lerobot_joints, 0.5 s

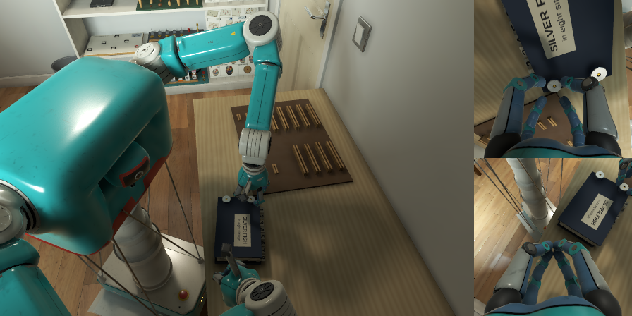R joints 66 42 -52 84 114 -99 47, 421 -138 876, -52 38 -76, 85 24 -46, 5, tips 0 -9 124, 9 0 123, 0 9 124, -9 0 123. L joints 105 45 -106 113 98 -59 129, 400 122 834, 0 -1 -100, -69 -72 0, 35, tips 0 25 123, 24 0 123, 0 -24 123, -24 0 123. Torso joints 365. Base. Camera 526 -369 1549, -22 64 -74, 94 33 0
{"right_j1.pos": 65.9, "right_j2.pos": 42.5, "right_j3.pos": -52.2, "right_j4.pos": 83.7, "right_j5.pos": 113.6, "right_j6.pos": -98.7, "right_j7.pos": 46.8, "right_grip.pos": 4, "right_thumb_x.pos": 0.0, "right_thumb_y.pos": -9.3, "right_thumb_z.pos": 123.7, "right_index_x.pos": 9.2, "right_index_y.pos": 0.0, "right_index_z.pos": 123.3, "right_middle_x.pos": 0.0, "right_middle_y.pos": 9.5, "right_middle_z.pos": 123.7, "right_ring_x.pos": -9.1, "right_ring_y.pos": 0.0, "right_ring_z.pos": 123.3, "left_j1.pos": 105.4, "left_j2.pos": 44.6, "left_j3.pos": -105.9, "left_j4.pos": 112.6, "left_j5.pos": 98.4, "left_j6.pos": -59.1, "left_j7.pos": 129.2, "left_grip.pos": 28, "left_thumb_x.pos": 0.0, "left_thumb_y.pos": 24.6, "left_thumb_z.pos": 122.9, "left_index_x.pos": 24.2, "left_index_y.pos": 0.0, "left_index_z.pos": 122.6, "left_middle_x.pos": 0.0, "left_middle_y.pos": -23.8, "left_middle_z.pos": 123.1, "left_ring_x.pos": -24.4, "left_ring_y.pos": 0.0, "left_ring_z.pos": 123.2, "t1.pos": 365.0, "forward.pos": 0.0, "left.pos": 0.0, "turn_left.pos": 0.0}

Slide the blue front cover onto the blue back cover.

{"right_j1.pos": 65.9, "right_j2.pos": 42.5, "right_j3.pos": -52.2, "right_j4.pos": 83.7, "right_j5.pos": 113.6, "right_j6.pos": -98.7, "right_j7.pos": 46.8, "right_grip.pos": 4, "right_thumb_x.pos": 0.0, "right_thumb_y.pos": -8.9, "right_thumb_z.pos": 123.5, "right_index_x.pos": 8.7, "right_index_y.pos": 0.0, "right_index_z.pos": 123.0, "right_middle_x.pos": 0.0, "right_middle_y.pos": 9.4, "right_middle_z.pos": 122.9, "right_ring_x.pos": -8.7, "right_ring_y.pos": 0.0, "right_ring_z.pos": 123.0, "left_j1.pos": 103.1, "left_j2.pos": 45.0, "left_j3.pos": -102.8, "left_j4.pos": 112.6, "left_j5.pos": 97.4, "left_j6.pos": -61.9, "left_j7.pos": 73.6, "left_grip.pos": 30, "left_thumb_x.pos": 0.0, "left_thumb_y.pos": 25.6, "left_thumb_z.pos": 122.9, "left_index_x.pos": 25.3, "left_index_y.pos": 0.0, "left_index_z.pos": 122.6, "left_middle_x.pos": 0.0, "left_middle_y.pos": -25.2, "left_middle_z.pos": 123.0, "left_ring_x.pos": -25.4, "left_ring_y.pos": 0.0, "left_ring_z.pos": 123.1, "t1.pos": 364.8, "forward.pos": 0.0, "left.pos": 0.1, "turn_left.pos": 0.0}
